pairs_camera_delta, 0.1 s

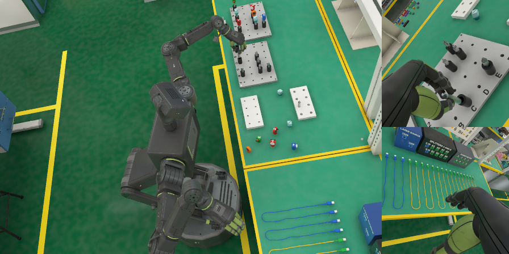R 140 346 1460, 19 53 83, 86 31 -40, 96, tips 15 -12 123, 21 106 124, 4 106 125, -13 107 122, -28 104 102. L 270 -429 2196, 19 53 83, -94 -15 31, 4, tips 15 -36 124, 24 -56 125, 6 -56 125, -10 -42 58, -22 -41 52. Camera 1750, -19 -53 -83

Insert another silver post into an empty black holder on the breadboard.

R: position x=+0 y=+0 z=+0 rotation rx=+0.1 ry=+0.0 rz=+0.0 | L: position x=+2 y=+2 z=+1 rotation rx=+0.0 ry=-0.1 rz=+0.0 grip=-4 thumb thumb_x=+2 thumb_y=-7 thumb_z=-2 index index_x=-1 index_y=+5 index_z=-2 middle middle_x=+0 middle_y=+2 middle_z=-1 ring ring_x=+0 ring_y=+0 ring_z=+0 little little_x=+0 little_y=+0 little_z=+0
